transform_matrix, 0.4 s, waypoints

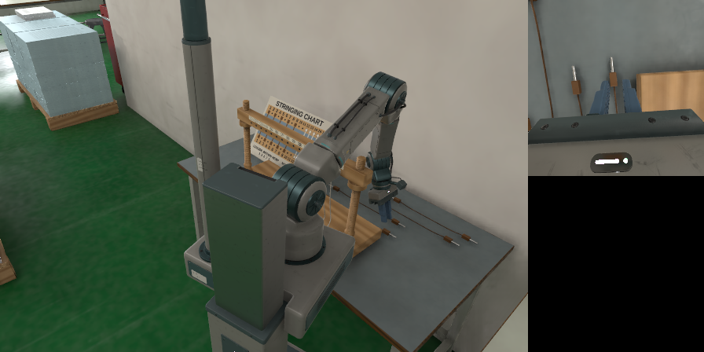R 554 -117 74, -11 -32 -94, -96 28 2, 19. Base. Camera -604 -344 977, 70 46 -55, 55 -83 0
matrix: -0.253 -0.961 -0.109 0.554 -0.905 0.275 -0.324 -0.117 0.341 0.017 -0.940 0.074; gripper: 0.019
base: 0.000 0.000 0.000

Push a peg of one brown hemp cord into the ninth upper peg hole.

matrix: -0.267 -0.959 -0.097 0.562 -0.901 0.284 -0.328 -0.107 0.342 -0.001 -0.940 0.071
